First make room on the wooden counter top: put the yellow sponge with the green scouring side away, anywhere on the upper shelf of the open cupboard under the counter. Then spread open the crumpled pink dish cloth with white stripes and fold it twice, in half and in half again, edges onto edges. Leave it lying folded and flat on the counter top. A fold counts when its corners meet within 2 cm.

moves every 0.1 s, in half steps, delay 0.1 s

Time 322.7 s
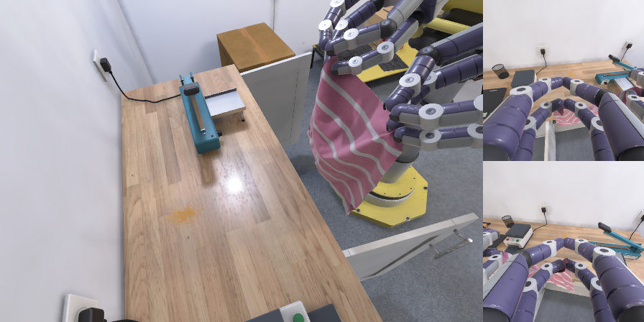C552 R544568368422547459454500589000t530492735i529510736m471512736r471489736e547498497 L559569319412547488487500599000t529507735i529489735m471488735r471512735e733540269

hold
hold
hold
hold
hold
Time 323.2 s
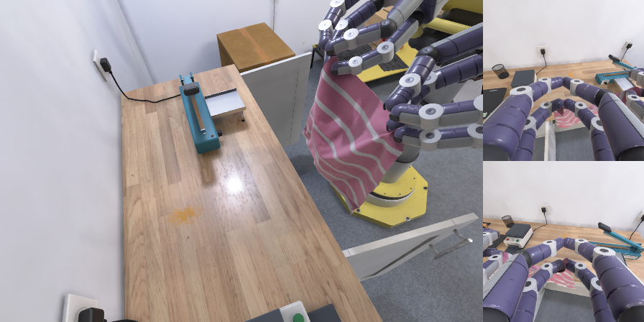C552 R544568368422547459454500589000t530492735i529510736m471512736r471489736e547498497 L559569319412547488487500599000t529507735i529489735m471488735r471512735e733540269

hold
hold
hold
hold
hold
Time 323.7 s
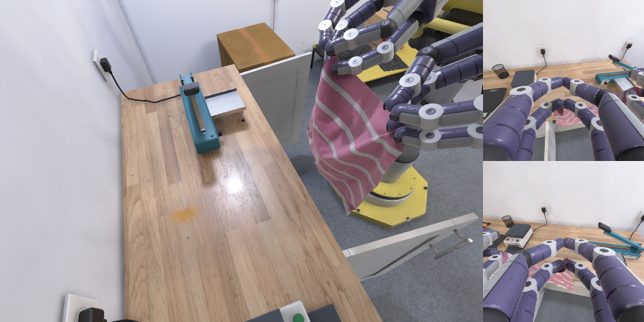C552 R544568368422547459454500589000t530492735i529510736m471512736r471489736e547498497 L559569319412547488487500599000t529507735i529489735m471488735r471512735e733540269

hold
hold
hold
hold
hold
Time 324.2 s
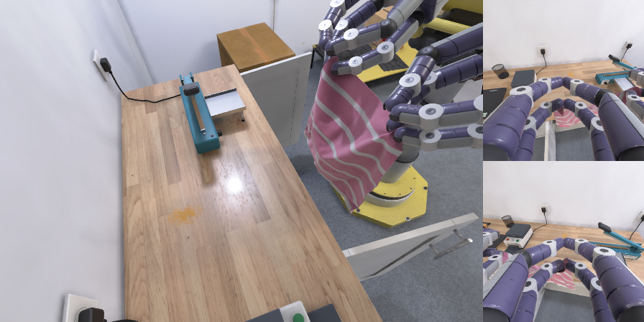C552 R544568368422547459454500589000t530492735i529510736m471512736r471489736e547498497 L559569319412547488487500599000t529507735i529489735m471488735r471512735e733540269

hold
hold
hold
hold
hold
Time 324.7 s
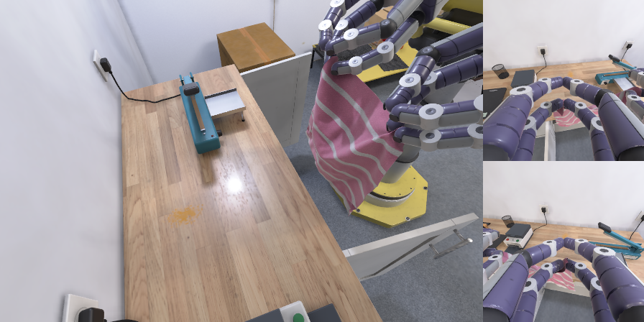C552 R544568368422547459454500589000t530492735i529510736m471512736r471489736e547498497 L559569319412547488487500599000t529507735i529489735m471488735r471512735e733540269

hold
hold
hold
hold
hold
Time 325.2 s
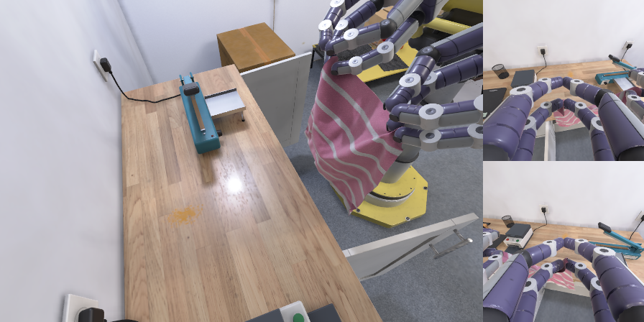C552 R544568368422547459454500589000t530492735i529510736m471512736r471489736e547498497 L559569319412547488487500599000t529507735i529489735m471488735r471512735e733540269

hold
hold
hold
hold
hold
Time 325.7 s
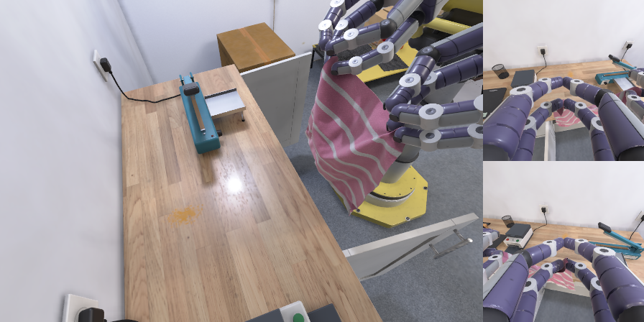C552 R544568368422547459454500589000t530492735i529510736m471512736r471489736e547498497 L559569319412547488487500599000t529507735i529489735m471488735r471512735e733540269

hold
hold
hold
hold
hold
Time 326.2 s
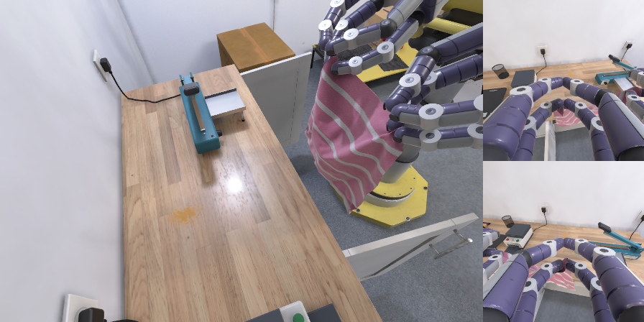C552 R544568368422547459454500589000t530492735i529510736m471512736r471489736e547498497 L559569319412547488487500599000t529507735i529489735m471488735r471512735e733540269

hold
hold
hold
hold
hold
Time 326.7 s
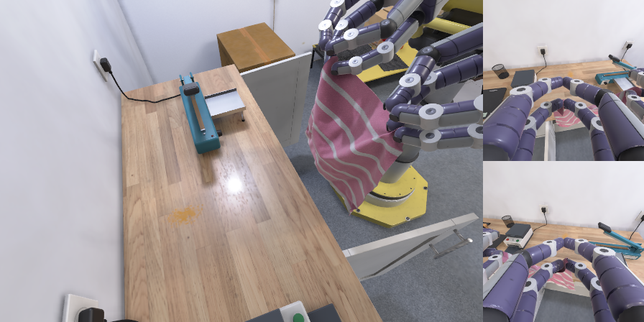C552 R544568368422547459454500589000t530492735i529510736m471512736r471489736e547498497 L559569319412547488487500599000t529507735i529489735m471488735r471512735e733540269

hold
hold
hold
hold
hold
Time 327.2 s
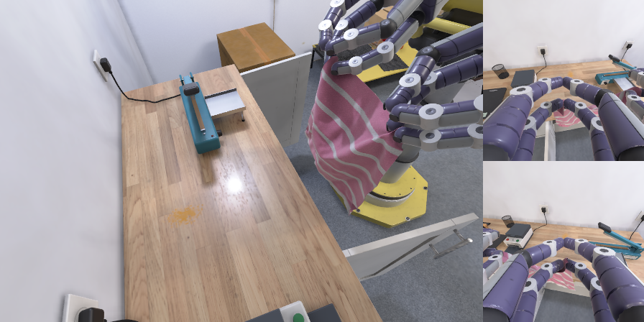C552 R544568368422547459454500589000t530492735i529510736m471512736r471489736e547498497 L559569319412547488487500599000t529507735i529489735m471488735r471512735e733540269

hold
hold
hold
hold
hold
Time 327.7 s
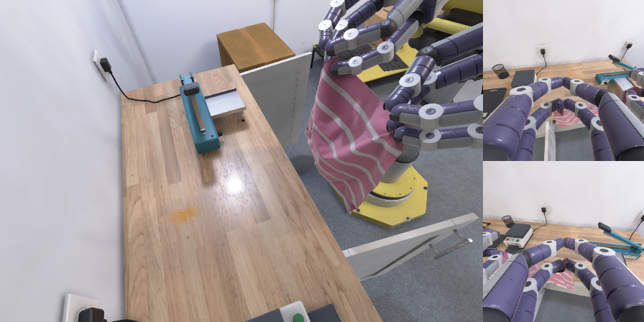C552 R544568368422547459454500589000t530492735i529510736m471512736r471489736e547498497 L559569319412547488487500599000t529507735i529489735m471488735r471512735e733540269

hold
hold
hold
hold
hold
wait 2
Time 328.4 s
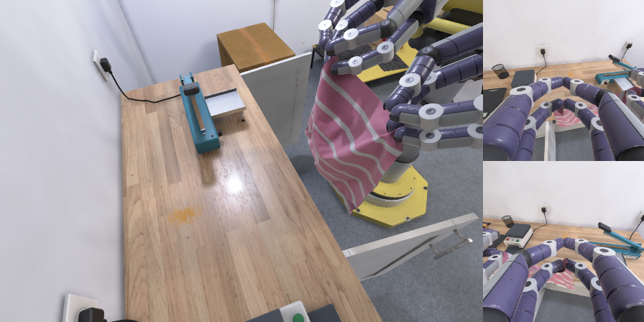C552 R544568368422547459454500589000t530492735i529510736m471512736r471489736e547498497 L559569319412547488487500599000t529507735i529489735m471488735r471512735e733540269

hold
hold
hold
hold
hold
R497522503e499504499 L497522500
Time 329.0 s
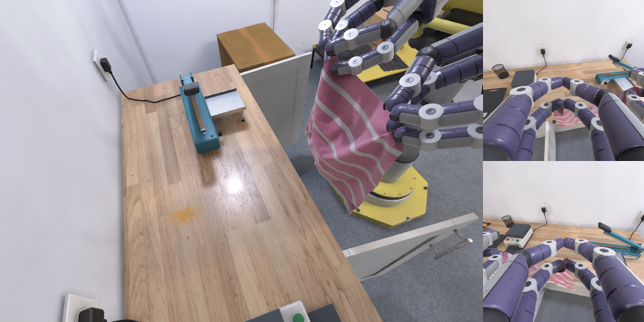C552 R544568368422547459454500589000t530492735i529510736m471512736r471489736e547498497 L559569319412547488487500599000t529507735i529489735m471488735r471512735e733540269

R493546504e493512493 L496546501e496518496
R490562504 L493564501e493528493
R490566504 L490566501e492530491
R491566505 L490566501
R487564504 L486564500
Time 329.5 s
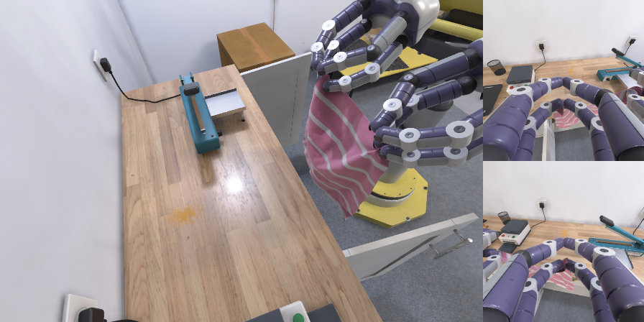C552 R542582369421547459454500589000t530492735i529510736m471512736r471489736e545502495 L557582319412547488487500599000t529507735i529489735m471488735r471512735e732545268

R466550496 L469550493
R451532489 L452532487
R440516485500500497500e481518518 L440514483e459502509
R437504483 L438506481500502497500
R435498481500498497500 L437498480
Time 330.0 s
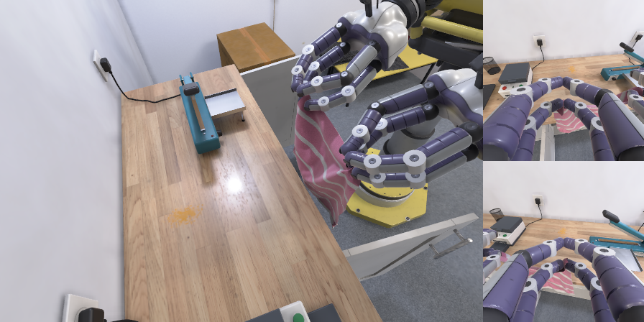C552 R531591366421547460454500589000t530492735i529510736m471512736r471489736e540509493 L545592317413547489487500599000t529507735i529489735m471488735r471512735e723551268

R434500480 L437500480
R431500480 L434500480
R434500480499498499500e487514515 L436500478e453498517
R435498481 L436498478500498500500
R435498481500498500500 L437498480
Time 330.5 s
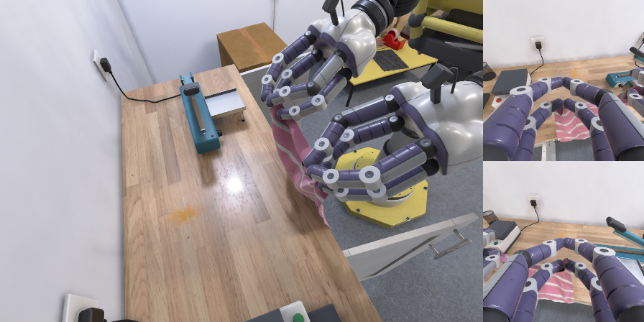C552 R513592361422549460454500589000t530492735i529510736m471512736r471489736e536514497 L528592311413549489488500599000t529507735i529489735m471488735r471512735e711550272

R433500481 L434500480
R434500480 L434502480
R437502480497498500500e488516508 L437502480499500501500
R435508481e490516504 L437506480
R438518481 L440516480
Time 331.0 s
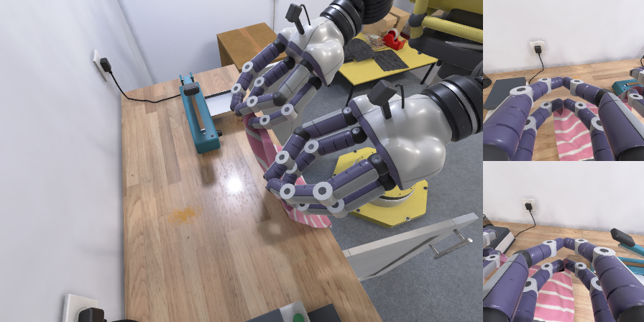C552 R496593355423550461454500589000t530492735i529510736m471512736r471489736e532518498 L511593306414550490488500599000t529507735i529489735m471488735r471512735e697551278

R440524483500498500500 L441526481e453514523
R445532483 L445534483
R450538484 L450540484500498500500
R452546484 L452546484
R454550486 L454546486
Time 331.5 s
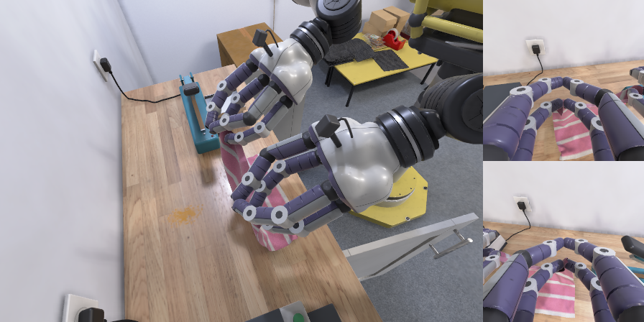C552 R481601351423551461454499589000t530492735i529510736m471512736r471489736e529525496 L496602301415551490488500599000t529507735i529489735m471488735r471512735e684555284

R455548487 L457550486
R458548487e489530491 L457546486498500504500
R457548486e490530490 L458548485
R457548486e490532487 L457548486
R455548487 L455552485
